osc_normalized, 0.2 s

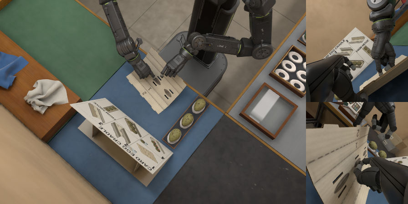R 453 -14 40, 0 2 -100, 6 100 2, 0, tips 28 66 79, 23 92 102, 5 34 54, -8 32 49, -18 31 46. L 411 83 115, 44 -4 -90, -89 9 -44, 39, tips 12 -4 96, 13 -75 97, 5 -36 63, -9 -34 55, -18 -33 50. Base. Camera 890 391 1419, -24 -20 -95, -64 77 1

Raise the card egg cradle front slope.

[0.009, 0.000, 0.004, 0.000, 0.000, 0.000, 1.00, 0.000, 0.000, 0.000, 0.007, -0.004, 0.005, 0.000, 0.000, 0.000, 0.000, 0.000, 0.000, 0.000, 0.000, 0.000, 0.009, -0.002, 0.013, 0.000, 0.000, 0.000, 0.07, 0.000, 0.000, 0.000, 0.000, 0.000, 0.000, 0.000, 0.000, 0.000, 0.000, 0.000, 0.000, 0.000, 0.000, 0.000, 0.000, 0.000, 0.000]
